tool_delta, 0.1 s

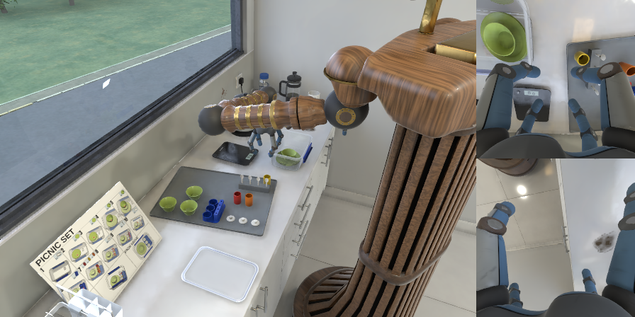R 542 982 1734, -1 100 -2, -18 2 98, 195, tips 0 -110 179, 146 0 158, 0 110 179, -146 0 157. L 118 941 1422, -1 100 0, 42 0 -91, 89, tips 0 54 178, 54 0 178, 0 -55 179, -55 0 178. Base. Camera 1102, -1 57 82, 100 2 0

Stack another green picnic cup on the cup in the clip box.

R500500500500500500500t500499500i499500500m500500500r501500501 L449512500500500498499t500500500i499500500m500500500r501500500 B500500500
